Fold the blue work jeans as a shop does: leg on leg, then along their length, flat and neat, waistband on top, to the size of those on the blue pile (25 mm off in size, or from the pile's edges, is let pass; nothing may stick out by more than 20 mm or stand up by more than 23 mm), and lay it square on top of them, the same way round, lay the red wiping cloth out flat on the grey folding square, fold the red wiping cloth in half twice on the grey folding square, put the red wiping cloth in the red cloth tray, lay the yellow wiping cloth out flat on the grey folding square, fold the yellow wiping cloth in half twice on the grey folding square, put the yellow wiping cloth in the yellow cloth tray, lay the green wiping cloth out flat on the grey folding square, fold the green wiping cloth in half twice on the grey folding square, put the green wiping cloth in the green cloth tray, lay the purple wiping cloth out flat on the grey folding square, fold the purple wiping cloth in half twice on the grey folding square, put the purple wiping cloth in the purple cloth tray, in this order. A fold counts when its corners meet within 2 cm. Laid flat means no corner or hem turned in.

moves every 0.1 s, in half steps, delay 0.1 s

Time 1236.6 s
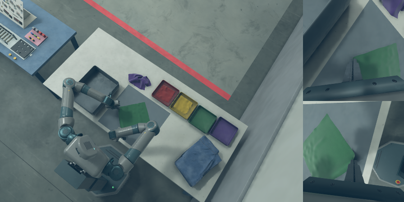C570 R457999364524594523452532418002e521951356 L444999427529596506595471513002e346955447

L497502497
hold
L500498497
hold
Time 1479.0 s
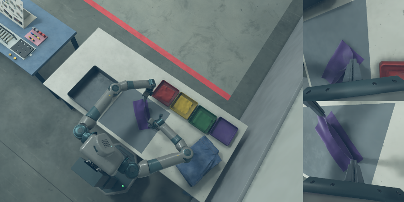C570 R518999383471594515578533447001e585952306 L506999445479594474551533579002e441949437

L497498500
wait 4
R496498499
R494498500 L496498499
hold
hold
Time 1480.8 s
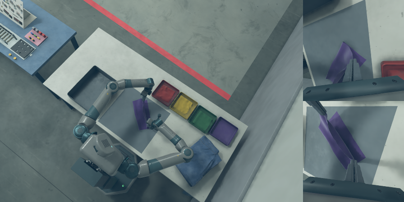C570 R514999382472594518581533451001e585950306 L502999445480594473556533575002e436947439

R463458490511484497500 L460456499490518491500
R458460489511482494500 L457458496491520489500
R451462488512478492500 L454462494492524488500
R447462487512476490500 L450464492492526488500
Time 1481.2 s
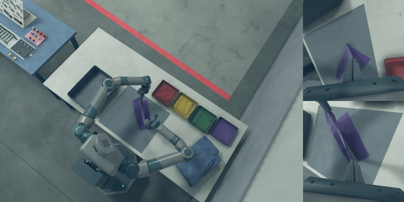C570 R509999381473594521585534461001e585947306 L497999445483594470565534568002e428942443

R444462487512474490500 L447464490491526486500
R444468487512472490500 L446468488491526486500
R447472487512474490500 L444472490491526486500
R447478487511474491500 L446476491492526488500
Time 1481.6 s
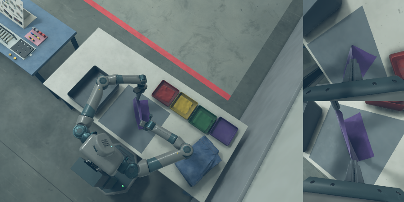C570 R501999379475594524592531475001e584944311 L489999444486594468577531556002e418939447

R448482488509474490500 L446480491494526486500
R448486488509476490500e478484548 L447484490495524487500
R451490488509478490500 L450486490495522487500
R458492489508482491500 L457488491497518489500e452502508
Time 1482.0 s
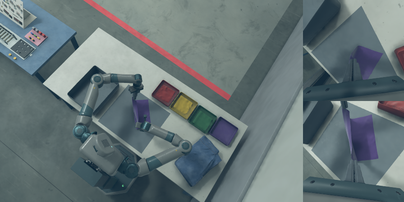C570 R493999378477594526596527490001e581942318 L481999442488594467586526544002e407938450

R468492490505486494500 L469488493497514492500
L481494494
R490498493501494499500
R496498496
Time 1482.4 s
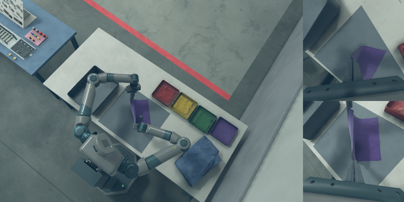C570 R488999377478594528597524497001e579940323 L476999442490594466590523538002e399938451

L497498497
hold
hold
hold
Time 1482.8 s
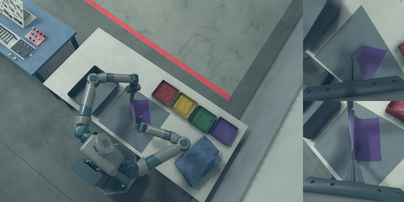C570 R488999377478593528597524498001e579940323 L476999441490594466590523537002e399938451

hold
hold
hold
hold
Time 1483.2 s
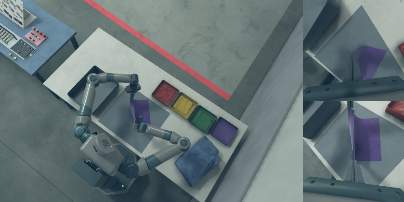C570 R488999377478593528597524498001e579940323 L476999441490594466590523537002e399938451

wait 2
R504500498499504501500 L506500500
R507502501499508501500 L511502502501498501500
R516506504496514504500 L523508505502496504500
R522508506495520506500 L533512506503494508500
R529512507493524507500 L541516508505492510500
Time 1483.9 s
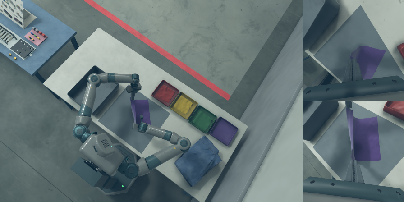C570 R489999377478594528597525494001e579941322 L478999442489594466589524539002e401938451

R534514507492528509500 L547518508506490511500
R536516508492528509500 L546520509506490511500
R536518508492528509500 L543520509506488511500
R536520511491528510500 L542522511508484512500
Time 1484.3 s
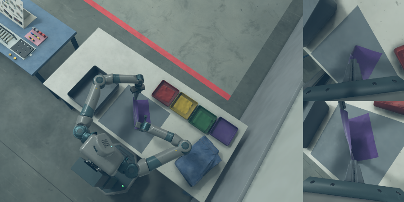C570 R494999379477594527593529479001e581943318 L485999444485593468585529544002e411940449

R537524510491526510500 L542524511508480512500
R539528508491526510500 L540528509510476512500
R541532508489524509500 L540530509510476512500
R541532508489524509500 L539530508510476512500
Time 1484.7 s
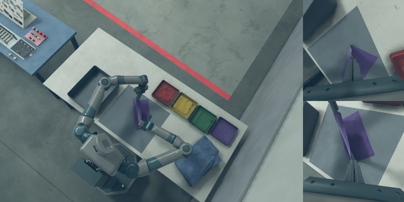C570 R500999381476594525588532464001e583946313 L492999445482593469578533553002e421942446

R540534509489522509500 L537530510509476511500
R540534509489522509500 L539530508509478511500
R540534509490520508500e505512483 L540530507510480509500
R539534508489520506500 L538532505510482509500
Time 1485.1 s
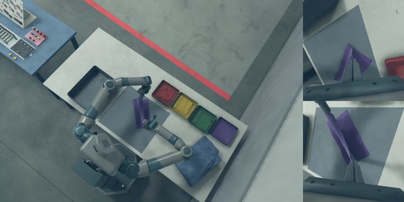C570 R507999382474594523581534452001e584950309 L498999447479594471568535564002e430945442

R537534507490518505500 L537532504510482507500e565520464
R531528507492514503500e501518490 L530528503509486505500
R524522503494510503500 L521520503507490504500
R513514501 L513514501
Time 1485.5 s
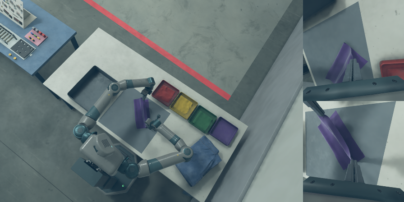C570 R513999383473594520575534443001e585951307 L504999448478594474561534572002e439948437

hold
R500500500500502500500 L500500500
hold
hold
hold
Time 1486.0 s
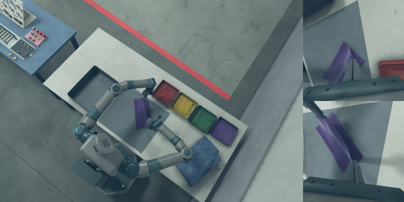C570 R514999384472594520574534441001e585953306 L505999448477594475559534573002e442949435

R501502499 L500500500500498500500
R506506500497502500500 L503504500501498501500
R510514501497504500500 L508512500501496501500
R511518502497506500500 L511516499504496501500
R514522502497506500500 L514520499
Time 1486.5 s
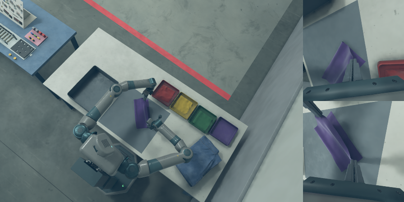C570 R515999384472594519573533440001e585954305 L506999448477594475559534574002e444950434

R514520502496504499500 L514522499504498501500
R514520502 L514522499504500498500
R511520502497500497500 L511520499504500498500
R510520501 L510520501
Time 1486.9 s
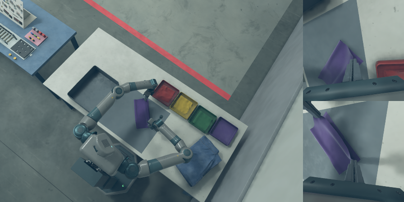C570 R518999384473595518572532438001e585955305 L509999448477594476557533575002e448953432

R507518501497500497500 L508518500503500497500
R506516500 L506516500
L504510498
R501506499
